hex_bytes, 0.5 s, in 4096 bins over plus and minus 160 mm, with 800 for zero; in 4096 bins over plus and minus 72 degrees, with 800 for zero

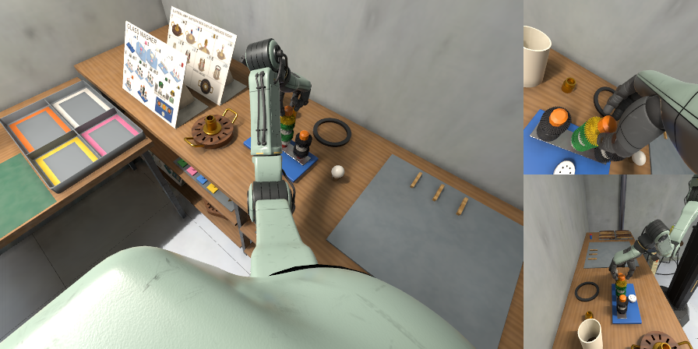R 90 554 648, 0 100 -1, 78 0 62, 36, tips 20 29 148, 31 84 150, 8 83 150, -13 48 79. Base. Camera 767, 0 82 57, 100 0 0

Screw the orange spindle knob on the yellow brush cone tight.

7FF80880F7FB7FE27CAEF8008008008008008008008008008007FE80F800800800
